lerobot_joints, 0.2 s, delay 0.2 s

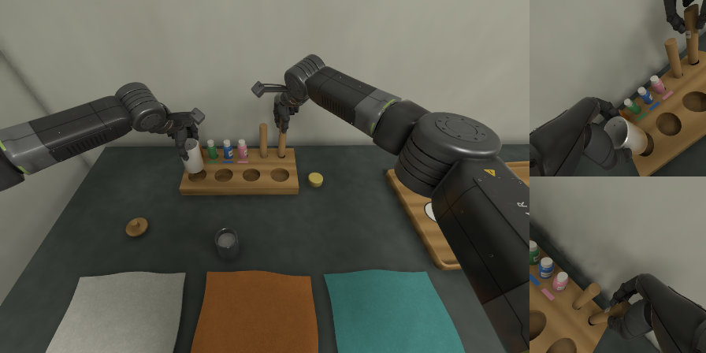R joints 88 5 -88 43 70 -56 29, 694 -17 154, -2 -1 -100, 97 26 -2, 15, tips 15 29 124, 24 58 125, 7 61 124, -10 43 56, -22 41 51. L joints 84 48 -86 92 58 -61 48, 592 245 142, 0 0 -100, -100 4 0, 48, tips 16 -15 124, 24 -77 126, 6 -77 125, -10 -43 56, -22 -42 51. Torso joints 301. Base. Head 3 46. Camera 91 6 591, 67 3 -74, 5 -100 0
{"right_j1.pos": 88.4, "right_j2.pos": 4.7, "right_j3.pos": -88.0, "right_j4.pos": 43.1, "right_j5.pos": 69.7, "right_j6.pos": -56.0, "right_j7.pos": 28.7, "right_grip.pos": 16, "right_thumb_x.pos": 14.7, "right_thumb_y.pos": 29.3, "right_thumb_z.pos": 124.1, "right_index_x.pos": 23.7, "right_index_y.pos": 58.2, "right_index_z.pos": 124.6, "right_middle_x.pos": 6.7, "right_middle_y.pos": 61.0, "right_middle_z.pos": 124.4, "right_ring_x.pos": -9.8, "right_ring_y.pos": 42.9, "right_ring_z.pos": 55.5, "right_little_x.pos": -21.7, "right_little_y.pos": 41.5, "right_little_z.pos": 51.1, "left_j1.pos": 84.0, "left_j2.pos": 48.5, "left_j3.pos": -86.1, "left_j4.pos": 91.5, "left_j5.pos": 57.9, "left_j6.pos": -60.8, "left_j7.pos": 48.0, "left_grip.pos": 50, "left_thumb_x.pos": 15.8, "left_thumb_y.pos": -14.7, "left_thumb_z.pos": 124.3, "left_index_x.pos": 23.9, "left_index_y.pos": -77.5, "left_index_z.pos": 125.7, "left_middle_x.pos": 5.8, "left_middle_y.pos": -77.0, "left_middle_z.pos": 125.1, "left_ring_x.pos": -10.1, "left_ring_y.pos": -43.4, "left_ring_z.pos": 55.7, "left_little_x.pos": -21.9, "left_little_y.pos": -42.2, "left_little_z.pos": 50.6, "t1.pos": 301.5, "forward.pos": 0.0, "left.pos": 0.0, "turn_left.pos": 0.0, "pan.pos": 2.9, "tilt.pos": 45.8}

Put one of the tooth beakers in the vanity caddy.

{"right_j1.pos": 88.4, "right_j2.pos": 5.3, "right_j3.pos": -88.1, "right_j4.pos": 44.1, "right_j5.pos": 69.4, "right_j6.pos": -56.1, "right_j7.pos": 29.2, "right_grip.pos": 1, "right_thumb_x.pos": 16.6, "right_thumb_y.pos": 48.2, "right_thumb_z.pos": 118.1, "right_index_x.pos": 21.9, "right_index_y.pos": 49.2, "right_index_z.pos": 121.2, "right_middle_x.pos": 5.8, "right_middle_y.pos": 51.4, "right_middle_z.pos": 119.9, "right_ring_x.pos": -9.9, "right_ring_y.pos": 43.1, "right_ring_z.pos": 55.1, "right_little_x.pos": -21.3, "right_little_y.pos": 41.5, "right_little_z.pos": 51.2, "left_j1.pos": 84.0, "left_j2.pos": 48.5, "left_j3.pos": -86.1, "left_j4.pos": 91.5, "left_j5.pos": 57.9, "left_j6.pos": -60.8, "left_j7.pos": 48.0, "left_grip.pos": 34, "left_thumb_x.pos": 15.8, "left_thumb_y.pos": -38.7, "left_thumb_z.pos": 119.3, "left_index_x.pos": 22.9, "left_index_y.pos": -64.0, "left_index_z.pos": 123.6, "left_middle_x.pos": 5.8, "left_middle_y.pos": -64.9, "left_middle_z.pos": 122.1, "left_ring_x.pos": -10.3, "left_ring_y.pos": -43.7, "left_ring_z.pos": 55.6, "left_little_x.pos": -21.2, "left_little_y.pos": -41.4, "left_little_z.pos": 51.2, "t1.pos": 301.5, "forward.pos": -0.1, "left.pos": -0.1, "turn_left.pos": 0.0, "pan.pos": 2.8, "tilt.pos": 45.8}
